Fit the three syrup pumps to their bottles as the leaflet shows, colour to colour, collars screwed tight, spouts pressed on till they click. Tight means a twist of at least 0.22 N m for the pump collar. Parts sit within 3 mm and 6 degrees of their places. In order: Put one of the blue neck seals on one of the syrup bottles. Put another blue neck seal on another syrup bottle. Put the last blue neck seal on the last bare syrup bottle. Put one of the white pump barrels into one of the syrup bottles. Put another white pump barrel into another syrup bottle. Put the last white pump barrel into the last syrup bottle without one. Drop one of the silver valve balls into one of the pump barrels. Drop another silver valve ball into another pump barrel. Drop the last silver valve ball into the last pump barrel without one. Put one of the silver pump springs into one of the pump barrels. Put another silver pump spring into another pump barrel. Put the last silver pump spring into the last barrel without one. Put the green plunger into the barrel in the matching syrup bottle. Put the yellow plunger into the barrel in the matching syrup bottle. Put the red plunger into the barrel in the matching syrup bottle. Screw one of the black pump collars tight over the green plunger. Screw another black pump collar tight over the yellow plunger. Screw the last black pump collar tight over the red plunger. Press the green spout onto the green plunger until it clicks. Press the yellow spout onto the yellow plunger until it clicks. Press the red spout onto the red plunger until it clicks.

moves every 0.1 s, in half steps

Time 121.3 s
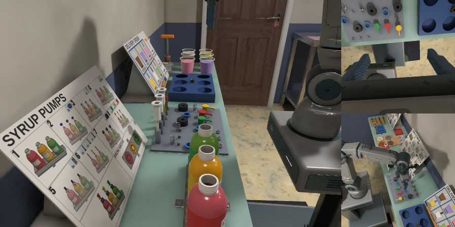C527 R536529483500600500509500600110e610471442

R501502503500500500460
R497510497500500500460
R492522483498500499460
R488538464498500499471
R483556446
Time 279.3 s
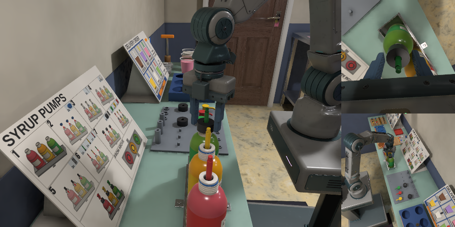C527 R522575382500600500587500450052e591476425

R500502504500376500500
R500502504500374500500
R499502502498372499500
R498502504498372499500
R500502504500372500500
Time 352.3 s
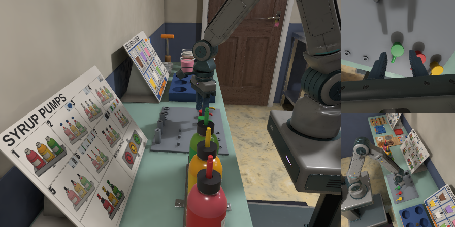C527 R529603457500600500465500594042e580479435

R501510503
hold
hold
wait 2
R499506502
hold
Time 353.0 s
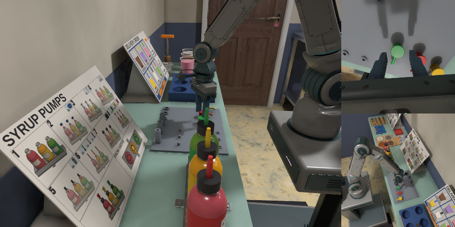C527 R529604457499600500464499593042e580479435

hold
hold
R501514503
R501524503
R501528503
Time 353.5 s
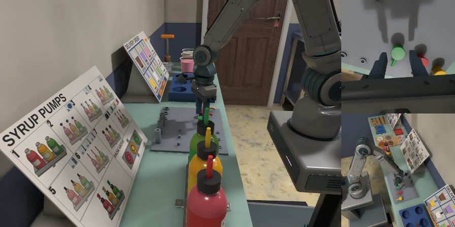C527 R530607457500600500464499593042e578480435

R498526504498500499492
R498524504
R498522504
hold
hold
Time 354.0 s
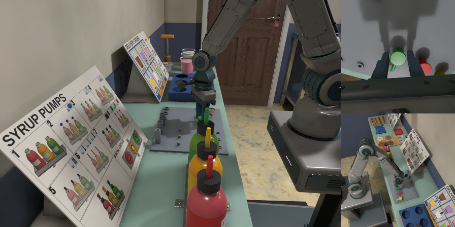C527 R529611457500600500464500593034e574482436

hold
R501504503500500500467
hold
hold
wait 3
R498488504
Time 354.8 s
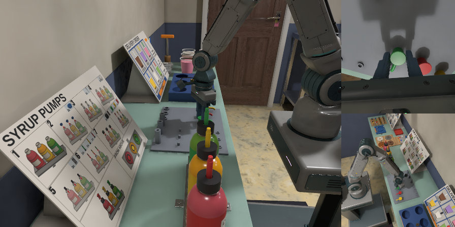C527 R530611457500600500464500593029e574482436

R498468504
R498438499
R499418493
R498404481
R497400468
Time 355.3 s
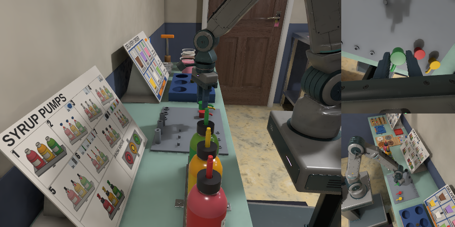C527 R529592454500600500464500593029e588476434

R494402451
R494410438
R491422423
R490432412
R489440405
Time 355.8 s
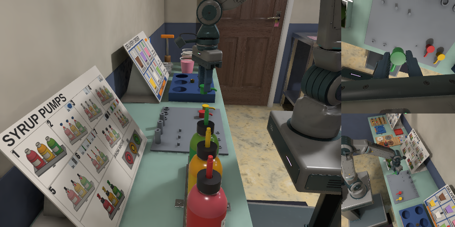C527 R527570435500600501464499593029e604471433

R490444403498502499500
R490446403
R491446401
R489446400
R489446400
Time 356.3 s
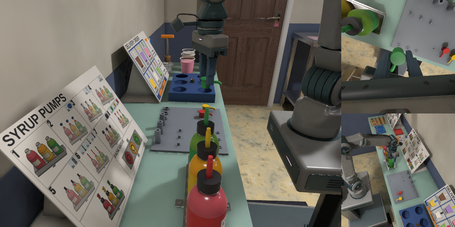C527 R525555409500600500465500594029e608471431

R491446401
R490448403
R490454412
R491464423
R493486444
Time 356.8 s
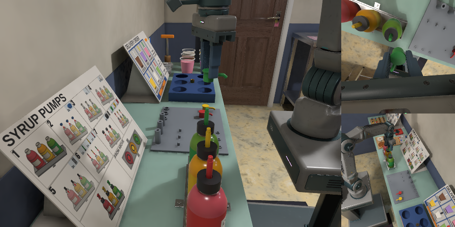C527 R523543386500600500465500594029e604472426

R495508463
R498528481
R498534495e480510467
R499526502
hold
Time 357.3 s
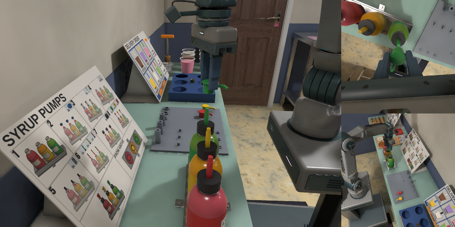C527 R522549382500600500465500594029e601473422

R500502504500502500500
hold
hold
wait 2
R498500504
hold
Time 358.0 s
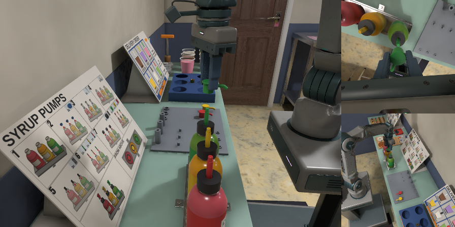C527 R522548382500600500466500594029e601473422

hold
hold
R500514504
R502528505
R503540503
R501544503
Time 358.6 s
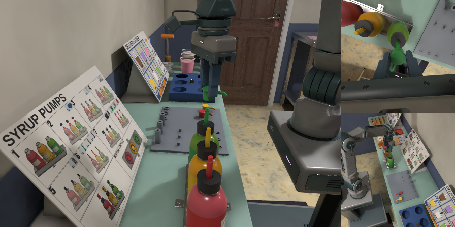C527 R522554382500600500466500594029e601473422

R500538504
R498530504
R500522504
R500520504
R498518504
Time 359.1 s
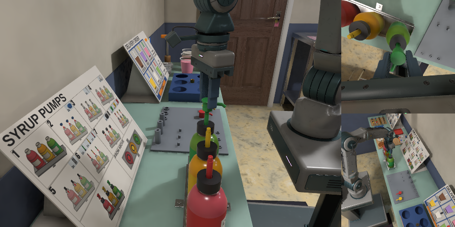C527 R522560382500600500466500594029e599473421

R498516504
hold
hold
R501508503500500500500
hold
hold
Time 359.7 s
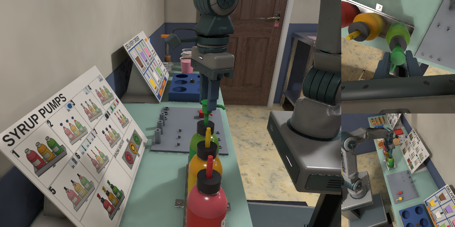C527 R522561382500600500466500594029e599474421

R500504504
R500502504500500500514
R500502504500500500513
hold
hold
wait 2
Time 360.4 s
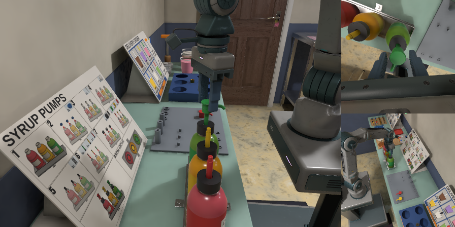C527 R522561382500600500466500594042e599474421

R499484502
R500466504
R502454514
R503458526
R504480548
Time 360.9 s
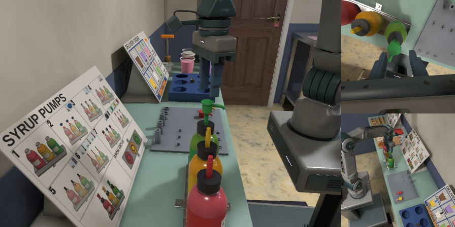C527 R523552385500600500466500594042e602473423

R507506570
R511528591
R513540605
R514546612
R514546612
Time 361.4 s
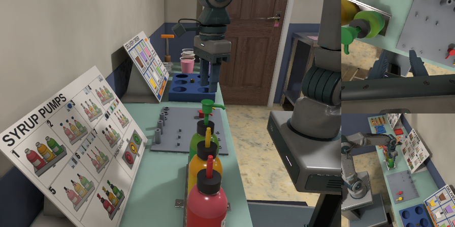C527 R526560409500600500466500594042e607471430

R514546612
R514546612
R513546614
R513546614
R514548612
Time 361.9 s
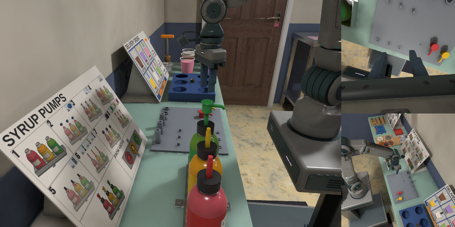C527 R530572437500600500466500594042e607471434

R514548612
R514546612
R513546614
R514548612
R514550612e453512500
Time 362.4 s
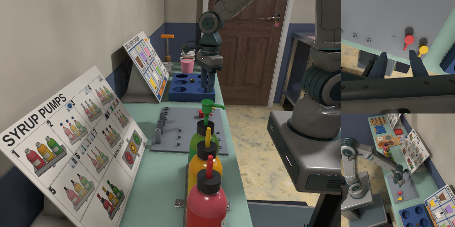C527 R534583465500600499466501594042e598473437

R514554608
R511558600
R509570577
R504580553
R502572525503500499500
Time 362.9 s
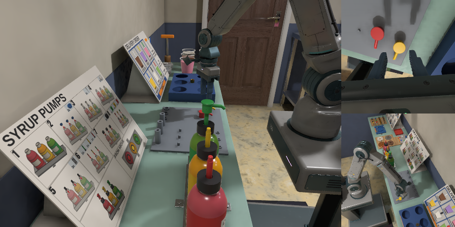C527 R536600484500600499466501594042e581479443

R501552512
R501526503
hold
R499504502
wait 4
R500506504
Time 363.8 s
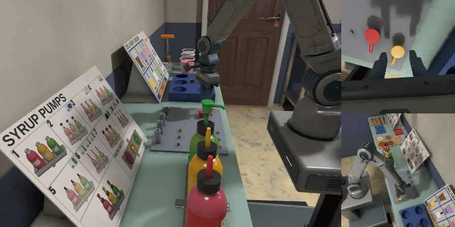C527 R537604484500600500466500594042e576482445

hold
hold
R499504502
hold
R499508502
R499518502
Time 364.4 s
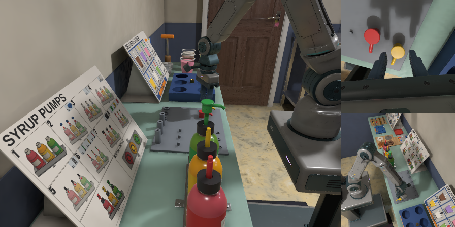C527 R537605484500600500466500594042e576482445

R502526501
R502528501
R499526502500500500492
R498524504
R498518504
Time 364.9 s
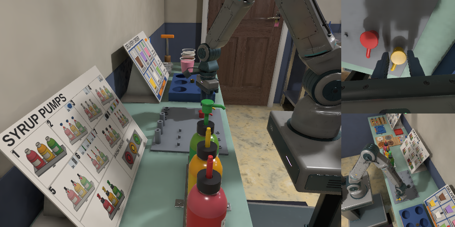C527 R537611484500600500466500594034e572484447

hold
hold
R499504502500500500466
hold
R501504503
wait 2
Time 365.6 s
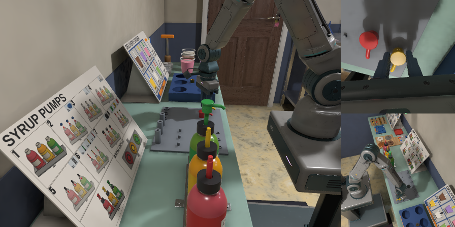C527 R537611484500600500466500594029e572485447

hold
R498486504
R499466502
R498438499
R499420493
R495406478
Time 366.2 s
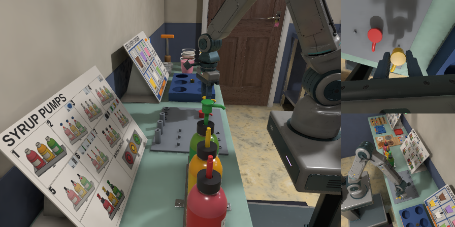C527 R536602483500600501466499594029e580480443

R493402462
R491408443498500499500
R490418427
R488436411
R486448401
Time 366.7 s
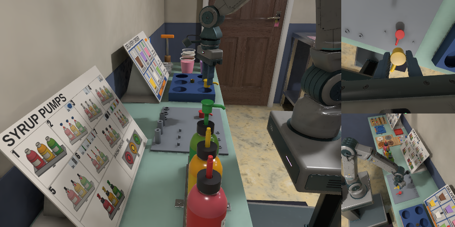C527 R534577467500600500466500594029e600472437

R484456396
R484460396
R485462394
R485462394
R483462393
